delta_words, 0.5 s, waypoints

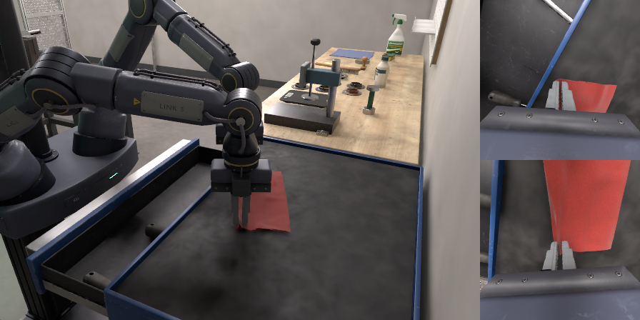R 6 441 600, 0 100 0, 100 0 1, 7. L 4 442 810, 0 100 0, 100 0 1, 4. Camera 572, 1 46 89, 100 -1 0

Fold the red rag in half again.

R left 8 up 60 near 28 tipaway 2 cw 15 tipright 10 open 27 L left 8 up 59 away 27 tipaway 2 cw 15 tipright 10 open 30
